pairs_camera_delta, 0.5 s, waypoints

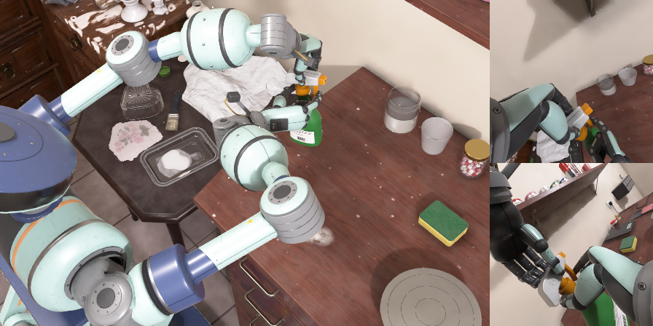R 137 -164 1437, 42 -63 66, 91 27 -33, 27, tips 15 19 124, 14 78 126, 6 44 63, -10 42 56. L 139 -196 1407, 6 60 80, -56 68 -47, 18, tips 14 -27 124, 19 -60 126, 5 -60 125, -13 -58 121. Camera 1286, -7 -60 -80

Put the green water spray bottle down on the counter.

R: position x=+5 y=+2 z=-2 rotation rx=+0.0 ry=+0.2 rz=+0.0 grip=-4 thumb thumb_x=+0 thumb_y=-4 thumb_z=+0 index index_x=+0 index_y=+4 index_z=+0 middle middle_x=+0 middle_y=+0 middle_z=+1 ring ring_x=+0 ring_y=+0 ring_z=+0 | L: position x=+0 y=+0 z=-1 rotation rx=+0.0 ry=-0.1 rz=+0.0 grip=-15 thumb thumb_x=+4 thumb_y=-35 thumb_z=-14 index index_x=+0 index_y=+24 index_z=-11 middle middle_x=+0 middle_y=+6 middle_z=-2 ring ring_x=+1 ring_y=+5 ring_z=-2
